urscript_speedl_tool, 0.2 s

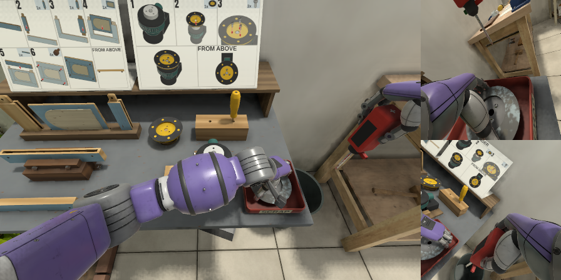R 348 294 275, 0 100 0, -21 0 98, 35, tips 16 21 124, 22 71 125, 5 72 125, -12 64 121. L 189 535 265, 4 100 1, -78 4 -62, 96, tips 15 22 117, 22 -111 121, 4 -110 123, -12 -107 121. Base. Head 0 50. Camera 562, 0 77 64, 100 0 0

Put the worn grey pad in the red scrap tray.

speedl(in_tool([0.000, 0.000, 0.000, 0.00, 0.00, 0.00]), a=5) # right
rq_move(201) # right
set_thumb([0.000, 0.000, 0.000]) # right
set_index([0.000, 0.000, 0.000]) # right
set_middle([0.000, 0.000, 0.000]) # right
set_ring([0.000, 0.000, 0.000]) # right
speedl(in_tool([-0.003, 0.002, 0.041, 0.00, 0.00, 0.00]), a=5) # left
rq_move(0) # left
set_thumb([0.000, 0.000, 0.000]) # left
set_index([0.000, 0.000, 0.000]) # left
set_middle([0.000, 0.000, 0.000]) # left
set_ring([0.000, 0.000, 0.000]) # left
set_base([0.000, 0.000, 0.00])
set_head([0.00, 0.00])
